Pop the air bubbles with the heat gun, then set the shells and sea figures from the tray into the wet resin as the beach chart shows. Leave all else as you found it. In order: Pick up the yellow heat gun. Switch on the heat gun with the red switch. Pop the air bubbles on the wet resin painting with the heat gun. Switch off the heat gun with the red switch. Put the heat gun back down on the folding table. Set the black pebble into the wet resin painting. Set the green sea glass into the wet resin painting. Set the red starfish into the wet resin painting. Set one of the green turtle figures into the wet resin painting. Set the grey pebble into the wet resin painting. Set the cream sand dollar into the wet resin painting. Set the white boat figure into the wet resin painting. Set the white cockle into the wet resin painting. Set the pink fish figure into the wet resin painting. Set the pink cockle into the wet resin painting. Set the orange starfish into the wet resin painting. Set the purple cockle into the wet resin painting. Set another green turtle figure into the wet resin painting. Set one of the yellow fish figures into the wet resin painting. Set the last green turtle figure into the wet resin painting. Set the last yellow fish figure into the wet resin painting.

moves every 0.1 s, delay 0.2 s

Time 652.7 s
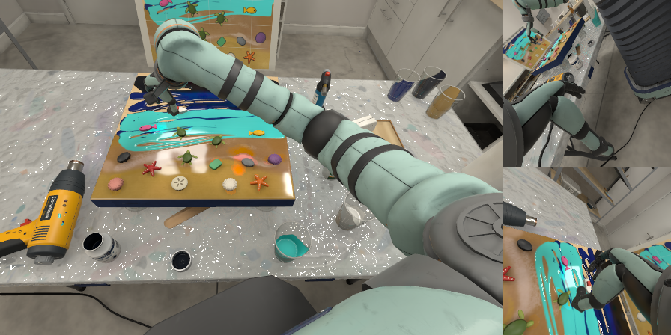C556 R456601357500600501427500568020t513516591i514562592m505536562e542582323 L361628227506600495434500425081t513516600i518405601m503405602e391573161 E475550

hold
hold
hold
hold
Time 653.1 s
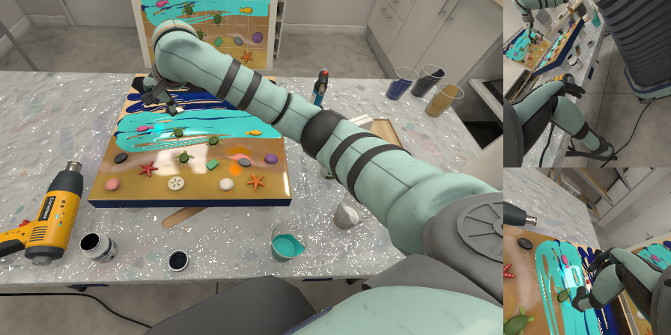C556 R454601357500600501427500568020t513516591i514562592m505536562e538582323 L359627227506600495434500425081t513516600i518405601m503405602e388574161 E475550

hold
R510497501500502500500t500495500i500505500
R519495503500505500500t499493500i499508500
R531492506500508500500
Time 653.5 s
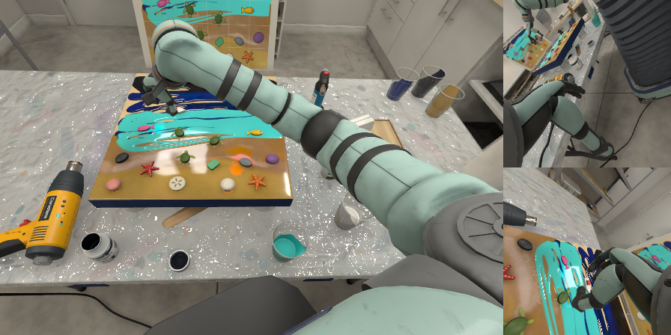C556 R455601357500600501427500568020t513516591i514562592m505536562e540582323 L360627227505600495434500425081t513516600i518405601m503405602e388574161 E475550

R543489509500510500500
R549488509500511500500
R551488509500513500500
R551489510500513500500
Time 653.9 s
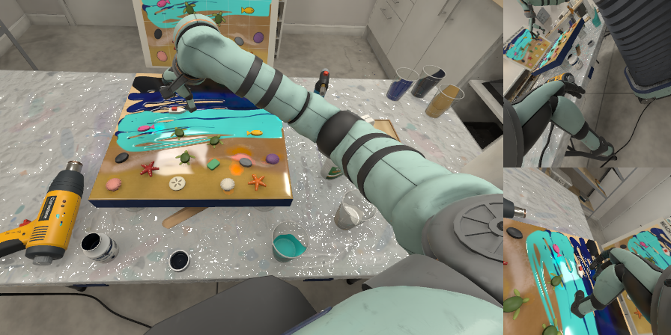C556 R467598360500600501435499576030t512510591i513569592m505536562e549583324 L360628227506600495434500425081t513516600i518405601m503405602e389574161 E475550

R550489510499513499500
R550489510499513499500
R550489510500513500500
R551490509500513500500e533494493
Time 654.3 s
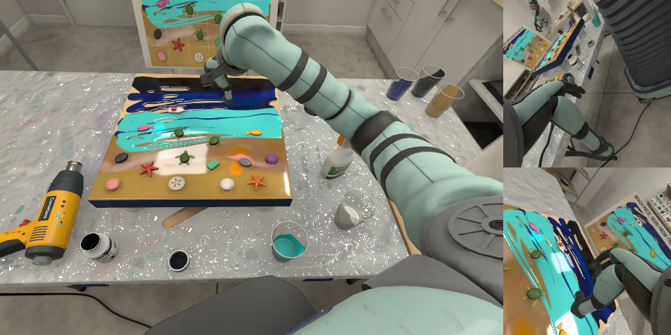C556 R489594364500600501451499587031t512510591i513570592m505536562e565582324 L359628227506600495434500425081t513516600i518405601m503405602e388574161 E475550

R552491508499513499500
R553493506499512499500
R553495506500512500500
R552496506500513500500e532493485
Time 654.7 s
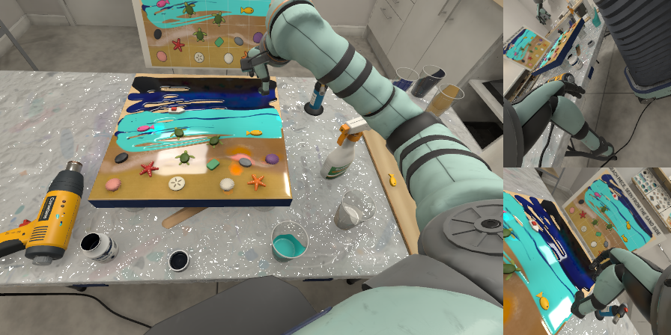C556 R514590369500600501471499596031t512510591i513570592m505536562e585578319 L359628227506600495434500425081t513516600i518405601m503405602e388574161 E475550

R550497506500513499500
R551497506500513499500
R552496506500513500500e527491482
R552495505500513499500
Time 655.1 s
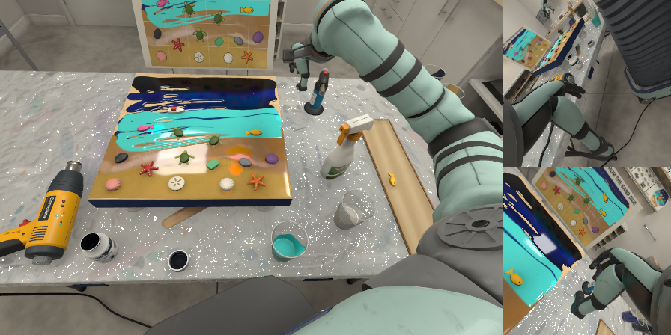C556 R533588371500600501487499599031t512510591i513570592m505536562e596575314 L359627227506600495434500425081t513516600i518405601m503405602e388574161 E475550

R552495504500512499500e522492481
R551498502500512500500
R551502500500513499500
R551505496500513499500e518500477
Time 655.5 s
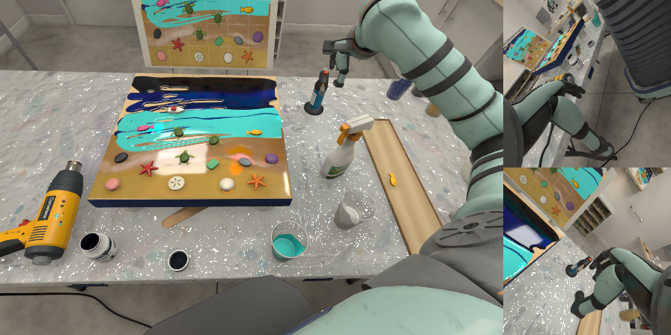C556 R559587373500600501509499600031t512510591i513570592m505536562e610571302 L359628227506600495434500425081t513516600i518405601m503405602e388574161 E475550

R551508493499513500500
R551510492499513500500
R550511491500513499500e511510475
R550513490500512499500
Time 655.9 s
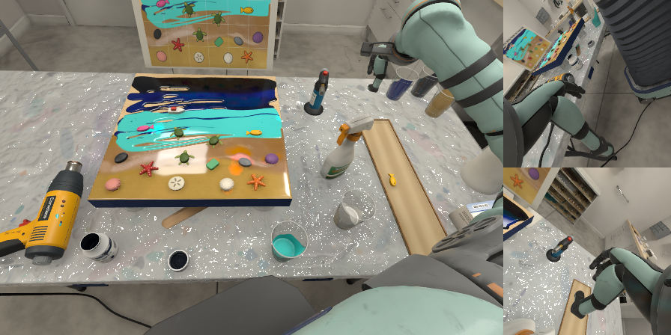C556 R581590371499600500528500596031t512510591i513570592m505536562e617572291 L359627227506600495434500425081t513516600i518405601m503405602e388574162 E475550

R550513490500513499500
R549514490500514499500
R546517489500514499500
R539522486500516498500
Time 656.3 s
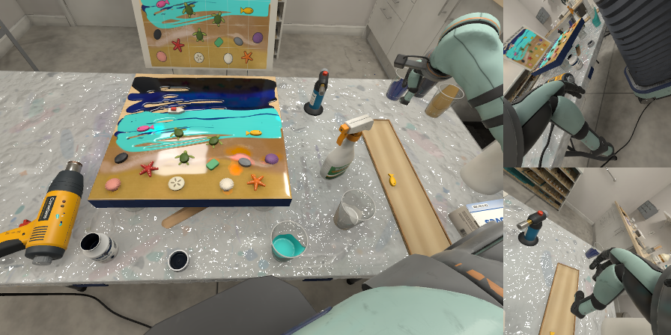C556 R600595368500600501543499590031t512510591i513570592m505536562e620576283 L359628227506600495434500425081t513516600i518405601m503405602e388574162 E475550

R532527482500518498500
R524530479501519499500e497519481
R518531477501519499500
R514531476501518498500
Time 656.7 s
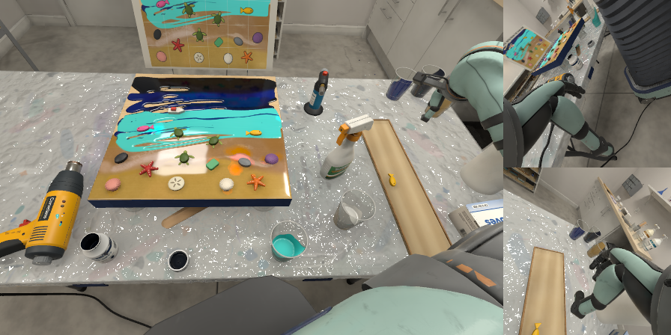C556 R619606361501600501566499575031t512510591i513570592m505536562e621583272 L359628227506600495434500425081t513516600i518405601m503405602e388574162 E475550

R512531477500518498500
R511531479500519499500
R509530480501518499500
R506529482500518499500
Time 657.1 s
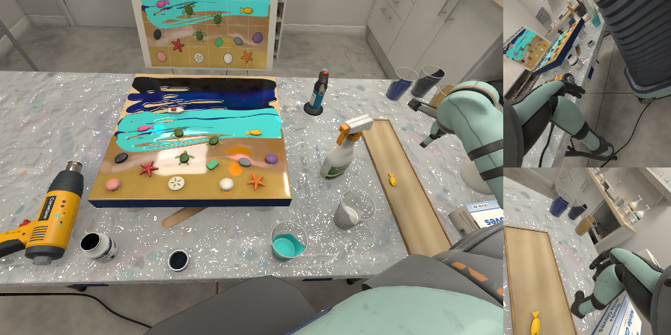C556 R624619352503600502583496556031t512510591i513570592m505536562e619589266 L359628227506600495434500425081t513516600i518405601m503405602e388574162 E475550

R504527485500519499500
R502526488500518499500
R499524490500518499500
R497523492500518500500
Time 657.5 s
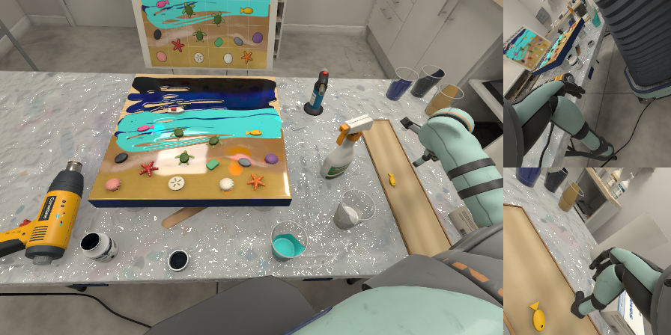C556 R627632344505600501595495530031t512510591i513570592m505536562e614597263 L359628227505600495434500425081t513516600i518405601m503405602e388574162 E475550

R496521493500516500500e483515507
R496516495500512499500
R498511496500508500500
R499505497500504500500
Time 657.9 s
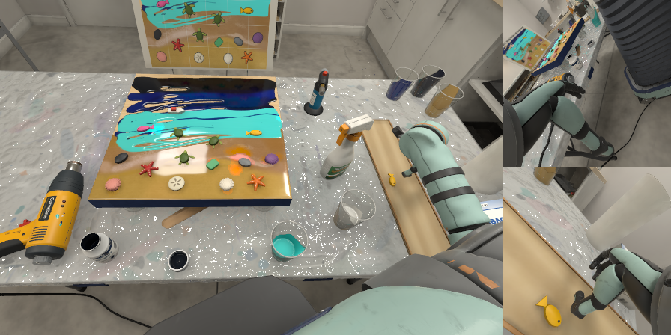C556 R626643341505600500600495504031t512510591i513570592m505536562e606605265 L359628227506600495434500425081t513516600i518405601m503405602e388574162 E475550

hold
hold
hold
R500499500
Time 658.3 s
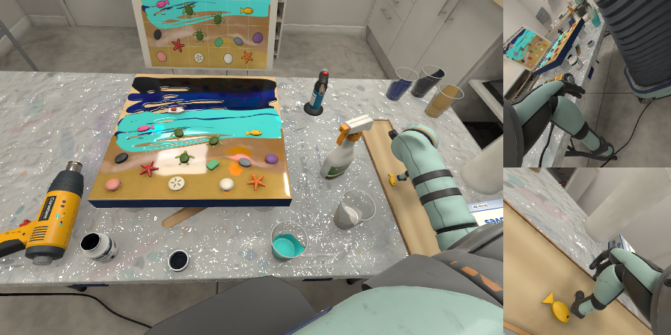C556 R625646340506600500600494496031t512510591i513570592m505536562e603607266 L359628227506600495434500425081t513516600i518405601m503405602e388574162 E475550

R498500500
R496500500500501500500
R494499500
R493500500500501501500
R493500501
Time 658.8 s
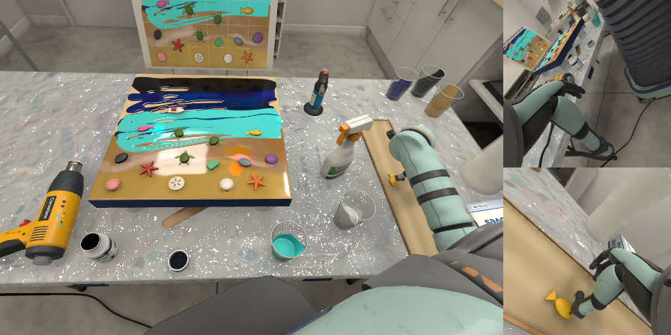C556 R623647340506600500600494495031t512510591i513570592m505536562e602608266 L359628227506600495434500425081t513516600i518405601m503405602e388574162 E475550

R493500501
R493501500500501500500
R493500500
R493500501
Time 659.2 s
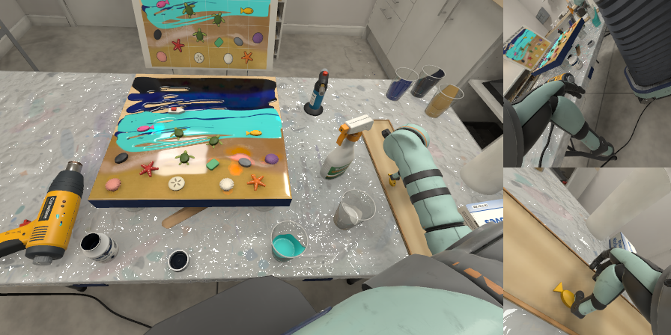C556 R620647340505600499600495495031t512510591i513570592m505536562e600610267 L359628227506600495434500425081t513516600i518405601m503405602e388574162 E475550

R492500501500501500500
R493501500
R495503500
R497505500e501500502
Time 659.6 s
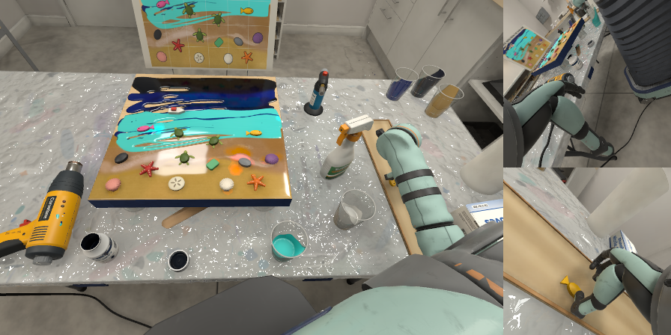C556 R617648341505600499600495493031t512510591i513570592m505536562e597612268 L359628227506600495434500425081t513516600i518405601m503405602e388574162 E475550

R499506500
R501506500
R502504500
R501502500
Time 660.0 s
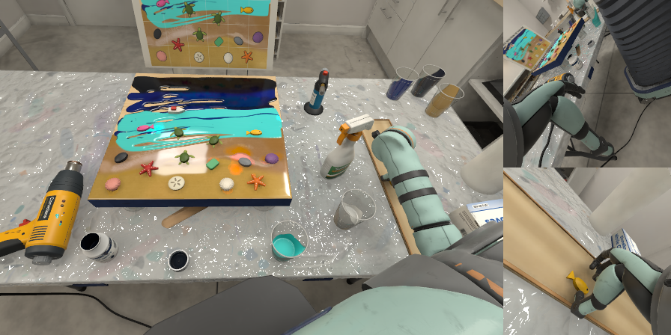C556 R616650341505600499600495493031t512510591i513570592m505536562e597612268 L359627227506600495434500425081t513516600i518405601m503405602e388574162 E475550

hold
hold
R501499499500501500500t501505500i501495500
R502499498500503500500t502510500i502490500
R503500498500503500500t500501500i500499499
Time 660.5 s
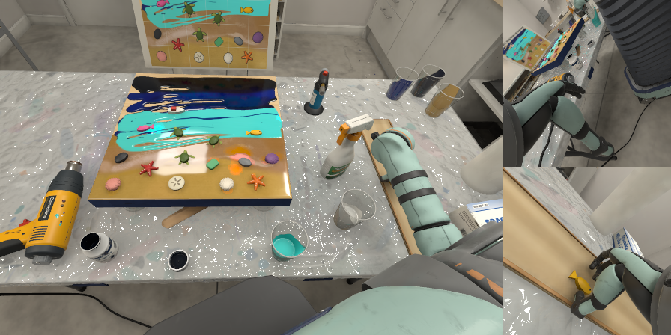C556 R616652341505600499600495493031t512510591i513570592m505536562e597611268 L359627227506600495434500425081t513516600i518405601m503405602e388574162 E475550

R503500498500503500500t500502499i500498499m500500498
R504499498500503500500t500501499i500499499m500500497
R504499498500503500500
R503499498500503500500m500500498
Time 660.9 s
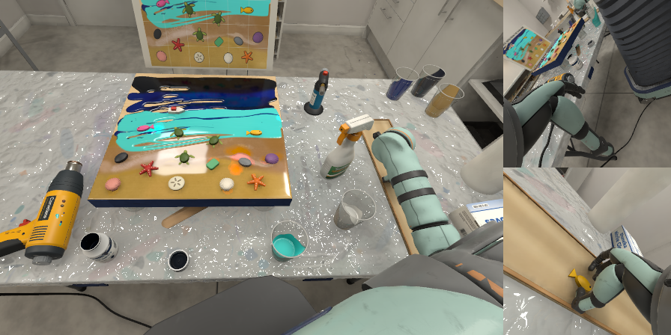C556 R617652340505600499599495489023t513515591i513565591m505536562e596612269 L359627227506600495434500425081t513516600i518405601m503405602e388574162 E475550

R502500498500503500500t500501500i500498500m500500498
Rt501503501i500497501m500500503
Rt500502500i500498500m500500503
Rt500502500i500498500m500500501
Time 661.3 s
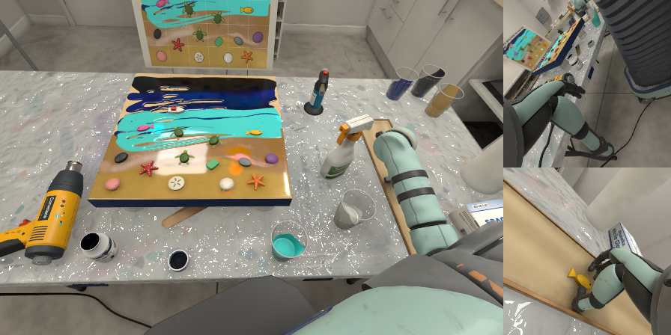C556 R618652340505600499599495484019t513517590i514562591m505536558e595613269 L359627227506600495434500425081t513516600i518405601m503405602e388574162 E475550

Rt500502499m500500498
Ri500498500
Rt500502500m500500498
Rm500501498
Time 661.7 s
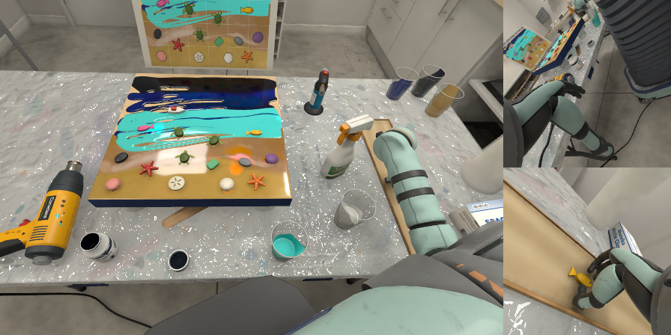C556 R618652340505600499599495484016t513519590i514559591m505536560e595613269 L359627227506600495434500425081t513516600i518405601m503405602e388574162 E475550

Rt501499501i500501501m500500504
hold
R501499500500499500500i500501500
R501499500500497500500
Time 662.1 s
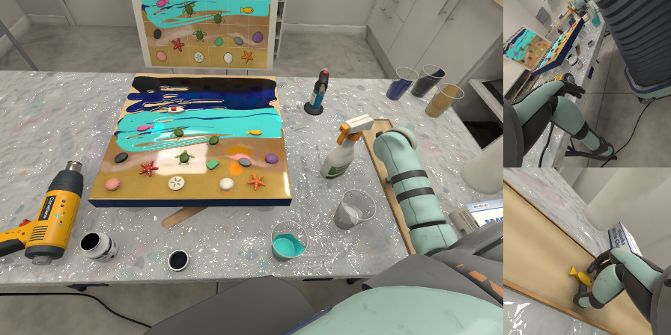C556 R618652340505600499599495484014t514521590i514559592m505536560e595613269 L359627227506600495434500425081t513516600i518405601m503405602e388574162 E475550

R501500500500495500500
R500500500500495501500t500499500
R500500501500495501500
R500500501500495500500
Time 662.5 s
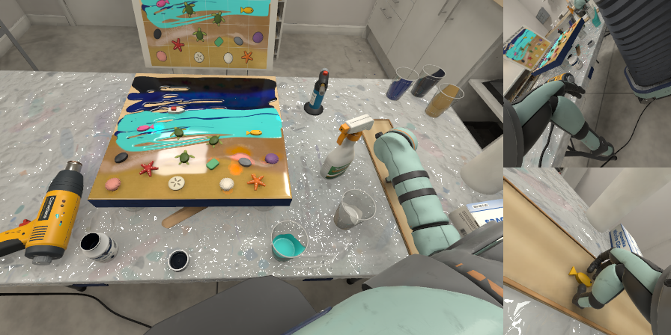C556 R618652340505600499599495488015t514520590i514559591m505536563e596612268 L359627227506600495434500425081t513516600i518405601m503405602e388574162 E475550

R500500501500495500500
R500500500500495500500t500499501
hold
hold
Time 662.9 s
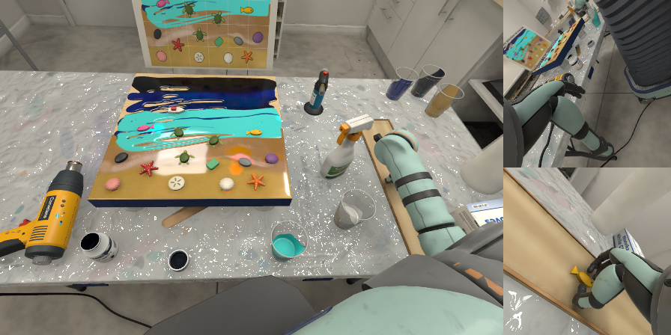C556 R618652340505600499600495496015t514520590i514559591m505536563e599611267 L359627227506600495434500425081t513516600i518405601m503405602e388574162 E475550

Rt499498501
hold
Rt499498502
Rt499498502
R500500500
Rt499497501
Rt500499501i500499500
Rt501504500i501495500
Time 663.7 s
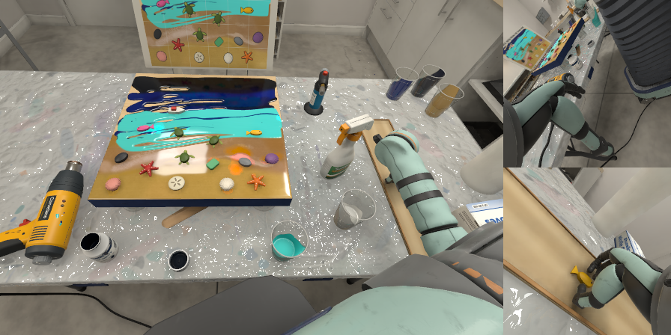C556 R618652341505600499600495498015t514520591i514559591m505536563e599610267 L359627227506600495434500425081t513516600i518405601m503405602e388574162 E475550

hold
R501500500i501495500
Rt500503500i500495500
Rt500502500i500495500
Rt500502500i500495500
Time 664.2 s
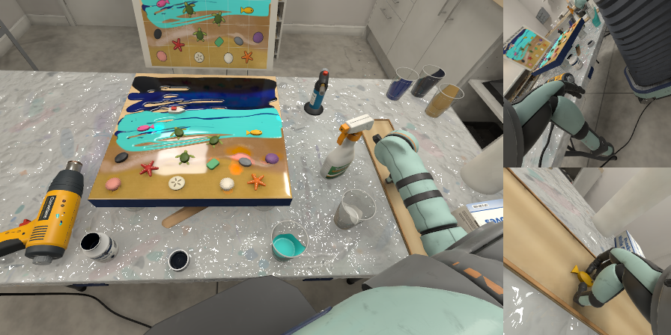C556 R618652341505600499600495498009t514523590i515554591m505536563e599610267 L359628227506600495434500425081t513516600i518405601m503405602e388574162 E475550

Rt500499500i500499500
Rt500500499i500499499m500500498
Rm500500497
Rt500503499i500497499
Rm500500497
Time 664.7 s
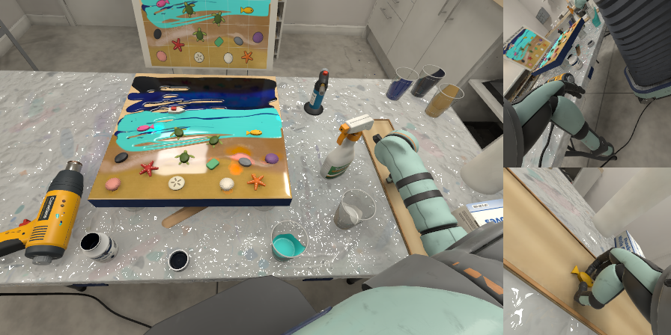C556 R618652341505600499600495498007t514524590i515551591m505536560e599610267 L359627227506600495434500425081t513516600i518405601m503405602e388574162 E475550

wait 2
R501499500
R501498500
R501496500
R502495499
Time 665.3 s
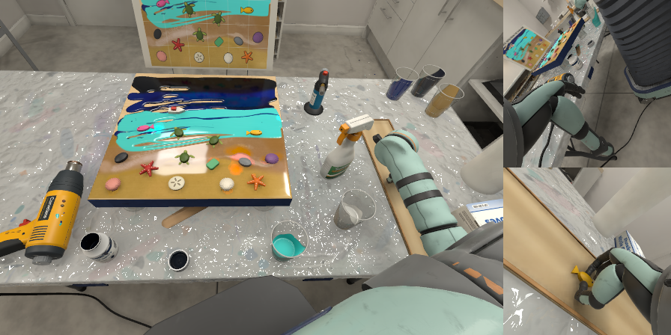C556 R618652341505600499600495498006t514525590i515551592m505536558e599610267 L359627227506600495434500425081t513516600i518405601m503405602e388574162 E475550

R502494499
R502494499
hold
hold
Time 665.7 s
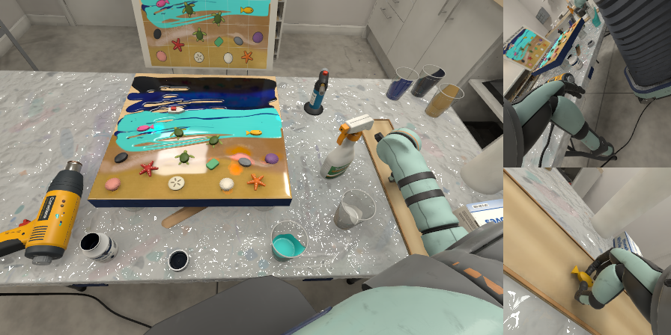C556 R618650341505600499600495498006t514525590i515551592m505536558e599610267 L359627227506600495434500425081t513516600i518405601m503405602e388574162 E475550

R501499500
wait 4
R500499500
hold
R500499499
hold
hold
R501497500500499500500
R502495501t501501500m500500499
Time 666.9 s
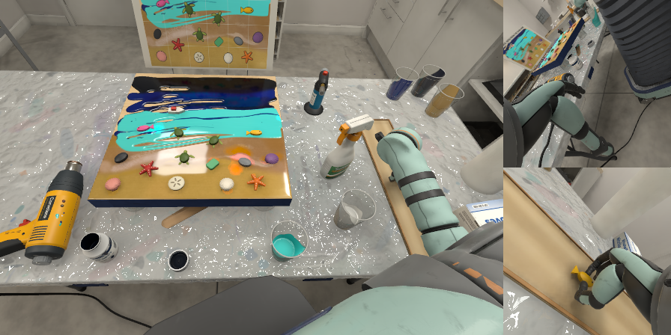C556 R618650341505600499600495498006t514525590i515551592m505536558e599610267 L359627227506600495434500425081t513516600i518405601m503405602e388574162 E475550

R504494501500498500500
R505493502
R506490503501497500500
R507489503501496500500
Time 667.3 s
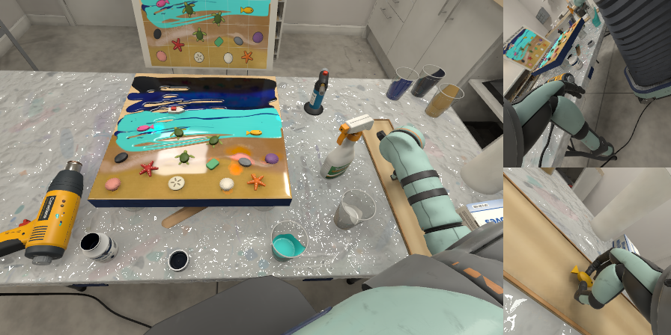C556 R619648341505600499600495500006t515525590i515551592m505536557e600610267 L359627227506600495434500425081t513516600i518405601m503405602e388574162 E475550

R507488504500496500500
R505487507500495500500
R503487508500494500500e509491504
R503487508500494500500
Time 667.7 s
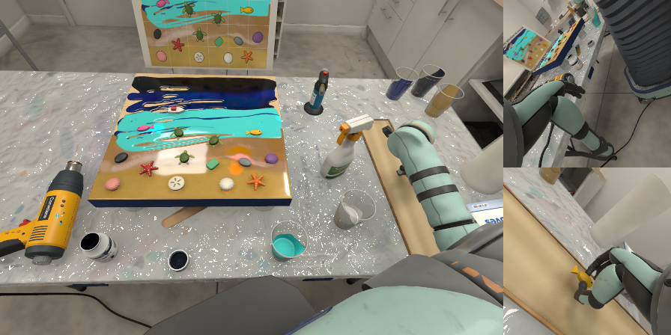C556 R622643344505600500600495507006t515525591i515550592m505536557e604607267 L359627227506600495434500425081t513516600i518405601m503405602e388574162 E475550

R502487507500494500500
R501487507501495500500
R501487507501495500500
R500487507500494500500
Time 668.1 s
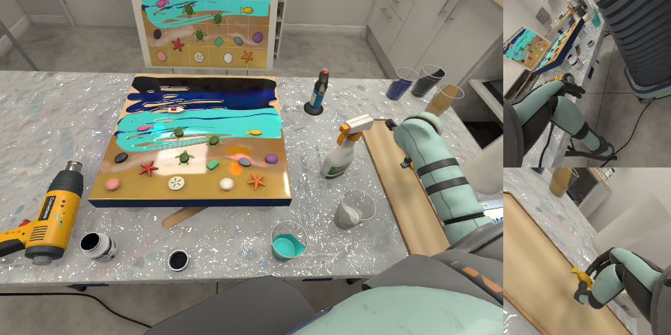C556 R623638347505600500599495515006t515525591i515550592m505536557e606604269 L359627227506600495434500425081t513516600i518405601m503405602e388574162 E475550

R499488507500494500500
R499487508500494500500
R499487509500493501500
R498488509500493501500
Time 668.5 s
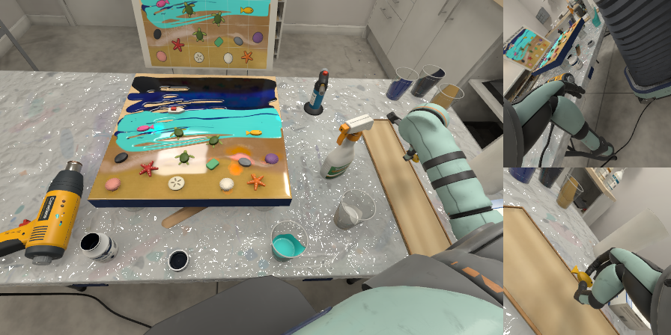C556 R622633351505600501597494525006t515525591i515550592m505536557e609601271 L359627227506600495434500425081t513516600i518405601m503405602e388574162 E475550

R498489509500494500500
R499489509500494500500e506491506
R499488509500494500500
R499488508501494500500
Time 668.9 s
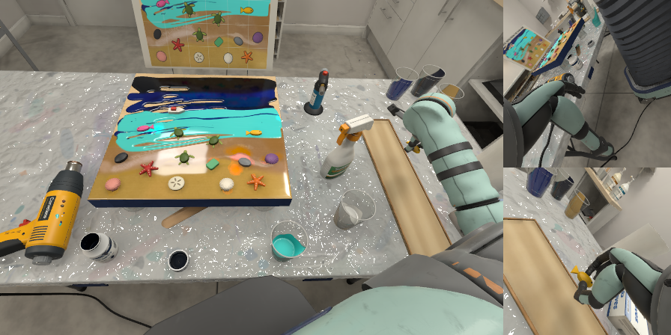C556 R621628355505600501594495535006t515525591i515550592m505536557e611597274 L359627227506600495434500425081t513516600i518405601m503405602e388574162 E475550

R499487508501494500500t499501499
R498488508500494500500
R498488508500494500500
R498488508500494500500
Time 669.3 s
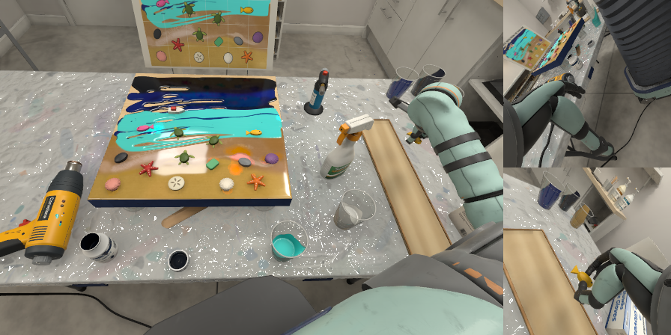C556 R621624359505600502591495542006t515525590i515550592m505536557e612595275 L359627227506600495434500425081t513516600i518405601m503405602e388574162 E475550

R498488508500494501500
R497488508500494500500
R496489508501493500500
R495489508501493500500
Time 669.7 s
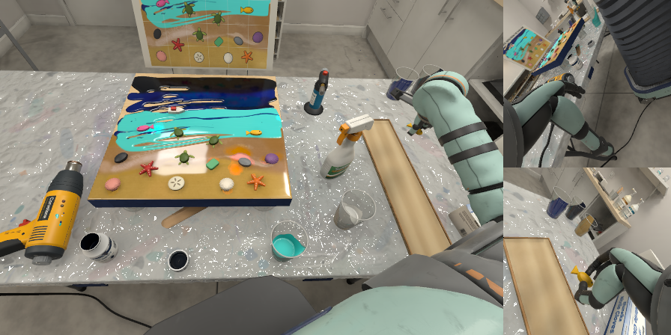C556 R620619363504600502586495550006t514525590i515550592m505536557e613592278 L359627227506600495434500425081t513516600i518405601m503405602e388574162 E475550

R495488507500494500500
R494488507500494501500
R494489507500494501500
R493489507500495500500
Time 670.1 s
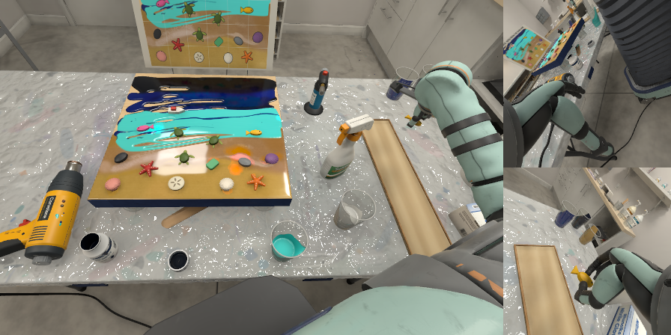C556 R617614367504600503580495560006t514525590i515550592m505536557e614589281 L359627227506600495434500425081t513516600i518405601m503405602e388574162 E475550

R491489506500495500500
R490490505500495500500
R490491505501495500500
R490492505501495500500
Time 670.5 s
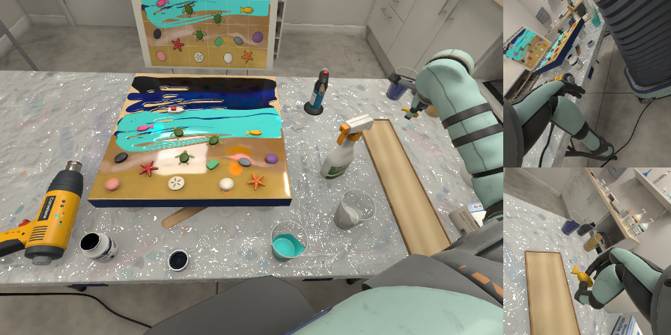C556 R613610370504600503576495565006t514525590i515550592m505536557e613588283 L359627227506600495434500425081t513516600i518405601m503405602e388574162 E475550

R489493504500496500500
R488494503500496500500
R487494503500496501500
R487494502500496501500
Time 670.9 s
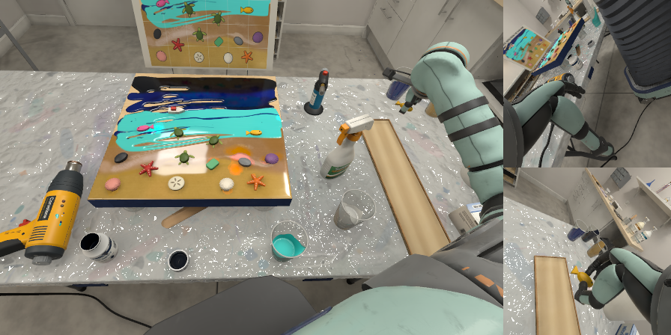C556 R608608372504600503571495570006t514525590i515550592m505536557e613587286 L359627227506600495434500425081t513516600i518405601m503405602e388574162 E475550

R487494502500496500500
R487494502500496500500
R488494503500496500500
R488493503500496500500
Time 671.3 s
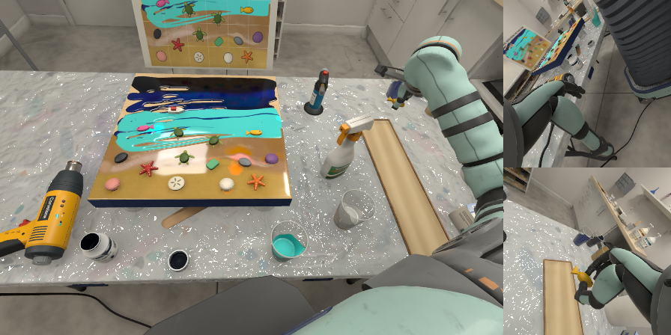C556 R602605374504600503566495575006t514525590i515550592m505536557e611587289 L359627227506600495434500425081t513516600i518405601m503405602e388574162 E475550

R488493503500496501500
R489494503500496501500
R488494503501496500500
R488494503501497500500
